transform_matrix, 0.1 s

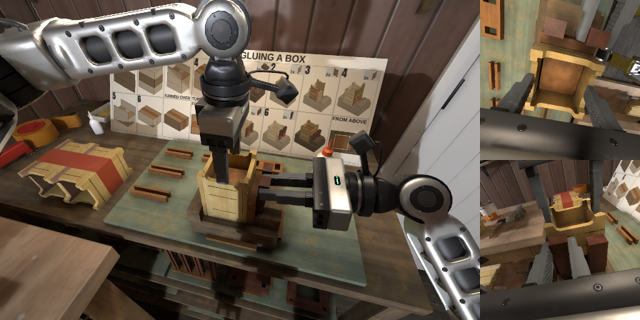R 355 30 160, 0 98 -18, 100 0 1, 23. L 382 106 180, -1 0 -100, -100 -1 1, 73. Base. Head 14 42. Camera 118 20 430, 72 18 -67, 24 -97 0
right matrix: -0.009 1.000 0.000 0.355 0.183 0.001 0.983 0.030 0.983 0.009 -0.183 0.160; gripper: 0.023
left matrix: 0.010 -1.000 -0.012 0.382 -1.000 -0.010 0.001 0.106 -0.001 0.012 -1.000 0.180; gripper: 0.073
base: 0.000 0.000 0.000
head: 0.244 0.732

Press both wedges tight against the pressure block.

right matrix: -0.004 1.000 -0.002 0.358 0.183 0.002 0.983 0.030 0.983 0.003 -0.183 0.159; gripper: 0.000
left matrix: 0.010 -1.000 -0.013 0.384 -1.000 -0.010 -0.002 0.105 0.002 0.013 -1.000 0.155
